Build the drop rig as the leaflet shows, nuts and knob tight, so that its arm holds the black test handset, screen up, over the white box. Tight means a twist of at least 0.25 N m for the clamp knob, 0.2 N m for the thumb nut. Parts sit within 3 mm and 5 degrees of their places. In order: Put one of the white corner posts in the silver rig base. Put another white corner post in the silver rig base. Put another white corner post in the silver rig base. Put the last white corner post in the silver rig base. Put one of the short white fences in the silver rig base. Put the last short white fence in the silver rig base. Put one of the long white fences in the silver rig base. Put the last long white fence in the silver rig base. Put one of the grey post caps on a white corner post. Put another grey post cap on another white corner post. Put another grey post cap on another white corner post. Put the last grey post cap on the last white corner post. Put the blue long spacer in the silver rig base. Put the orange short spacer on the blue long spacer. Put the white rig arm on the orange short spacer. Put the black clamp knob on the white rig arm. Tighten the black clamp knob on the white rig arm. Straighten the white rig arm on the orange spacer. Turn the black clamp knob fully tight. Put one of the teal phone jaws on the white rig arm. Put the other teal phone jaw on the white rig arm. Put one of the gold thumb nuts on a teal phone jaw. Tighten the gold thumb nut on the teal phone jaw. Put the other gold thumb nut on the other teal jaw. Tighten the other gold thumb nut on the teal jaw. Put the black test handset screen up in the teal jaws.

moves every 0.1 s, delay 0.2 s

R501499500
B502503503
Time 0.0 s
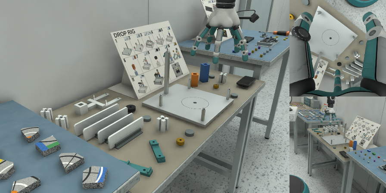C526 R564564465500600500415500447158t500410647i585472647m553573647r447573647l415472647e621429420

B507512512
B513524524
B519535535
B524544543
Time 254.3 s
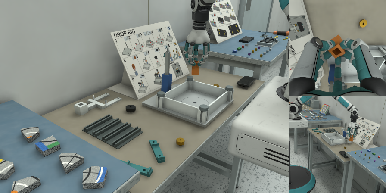C526 R558590529500600501491501400030t500476647i521494647m512519646r488518646l478493646e579479441

R482461486499518500500m492482490r509482490
R481463485499518500500
R480463484500518500500
R481462482500518500500
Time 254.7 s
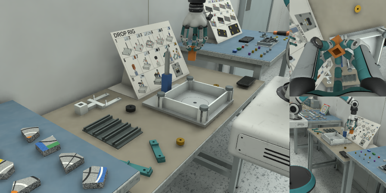C526 R551572525500600501470501405029t500476647i520494647m512519646r488518646l478493646e578472433

R480464480500515500500
R477471478500511500500
R473479475500507500500i478505487m493481490r508482490l520505489
R469485472
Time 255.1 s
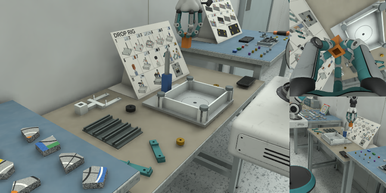C526 R542556517500600501447501415029t500476647i520494647m512519646r488518646l478493646e577466425

R470489472
R476493476
R484498482
R490501487
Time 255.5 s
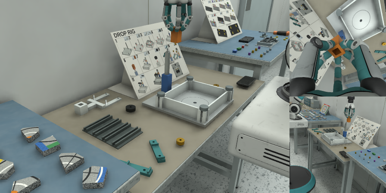C526 R530549506501600502442502419029t500476647i520493647m512518646r488518646l478493646e575462417

R493503491
R494503493499501501500m494482491r507482491l520504489
R496503494
R497502495
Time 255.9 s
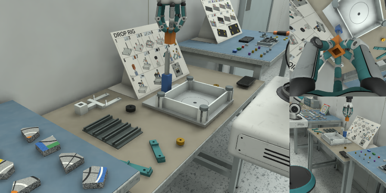C526 R524549500501600501442502419029t500476647i520493647m512518646r488518646l478493646e573461414

hold
R500500499
hold
Rt500518491r506482491
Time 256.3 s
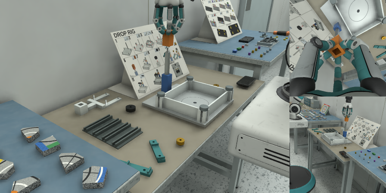C526 R522551498500600501441501419029t500476647i520493647m512518646r488518646l478493646e573461414

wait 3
R502499500
hold
Ri477506487m495482491r505482491
hold
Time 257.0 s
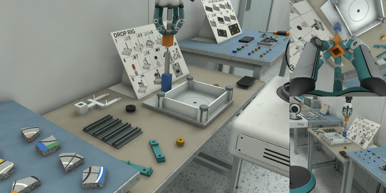C526 R522551498500600501441500419029t500476647i520493647m512518646r488518646l478493646e573461414

hold
R501499499501500500500
R500500499501500499500
R500502499
R500504499501500499500
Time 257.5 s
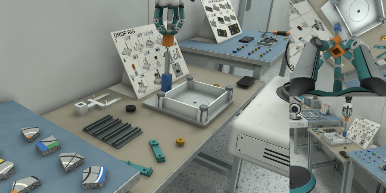C526 R522551498500600501441501419029t500476647i520493647m512518646r488517646l478493646e573461413

R501505500m496482491r504482491l520505488
R501505500
R500506499
R500506499
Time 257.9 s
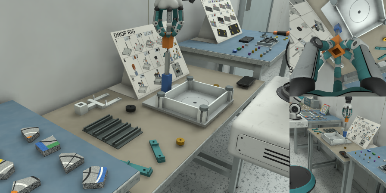C526 R522554498502600502441503419029t500476647i520493647m512518646r488517646l478493646e572461414

R501504499
R501502499
hold
Rt500518490i477505486m497482492l521505488
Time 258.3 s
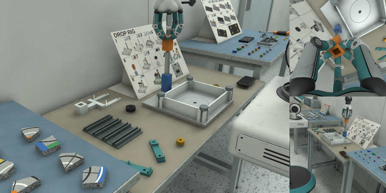C526 R522556498502600502441503419029t500476647i520493647m512518646r488517646l478493646e572462414

hold
hold
R501500500
R502500500
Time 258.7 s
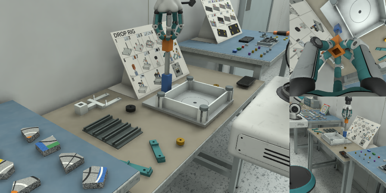C526 R522556498502600502441503419029t500476647i520493647m513518646r488517646l478493646e572462414

R502501499
R502502499r503483492l521504488
R501503499
R501503499
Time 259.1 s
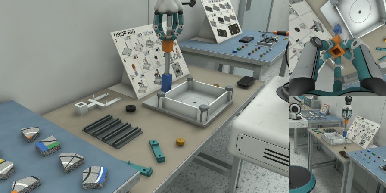C526 R522557498502600502441503419029t500476647i520493647m513518646r488517646l478493646e572462414

R501503499
R501503499
R501503499
R501502499
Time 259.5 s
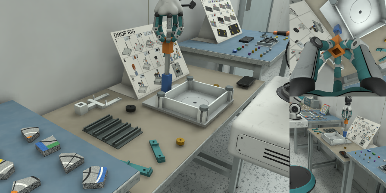C526 R522559498502600502441503419029t500476647i520493647m513518646r488517646l478493646e572462415

R501501500
Rt500519490m498483492
hold
hold
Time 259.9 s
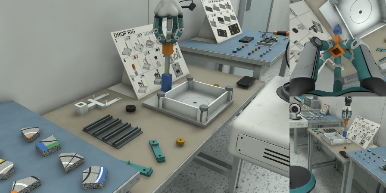C526 R522560498502600502441503419029t500476647i520493647m513518646r488517646l478493646e572462415

R501501499
R501505499
R501510499
R500514500
R500518500r502483492
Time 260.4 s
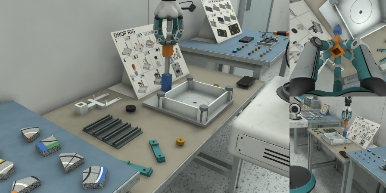C526 R522562498502600502441503419029t500476647i520493647m513518646r488517646l478493646e571462416

R500522500
R501523500
R501523501
R501520501
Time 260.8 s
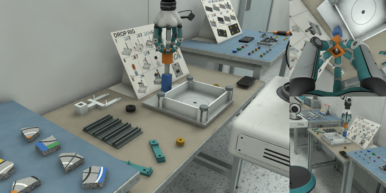C526 R522570498502600502441503419029t500476647i520493647m513518646r487517646l478493646e570464418

R500516500
R500512499
R501507499
R501503499
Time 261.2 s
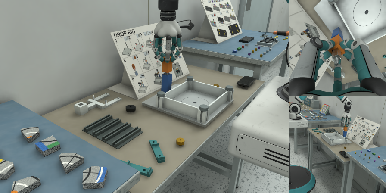C526 R522579498502600502441503419029t500476647i520493647m513518646r487517646l478493646e568467421

R501502499
hold
hold
hold
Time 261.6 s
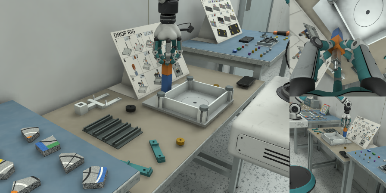C526 R522581498502600502441503419029t500476647i520493647m513518646r487517646l478492646e568467421

R501499500
R501500500i477504486m499483493r501484493
hold
R501501500
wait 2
Rt500515493i482503491m499487495r502488495l517503491
Rt500505498i494501498m500496499r500496499l506501498
Rt500499500i501500500m501500500r499500500l499500500
Rm501500500r499500500
Rm501500500r499500500
R502501499t500500499i500500499m501501500r499501500l499500500
Rt500497500i502499500m502502500r498502500l497499500
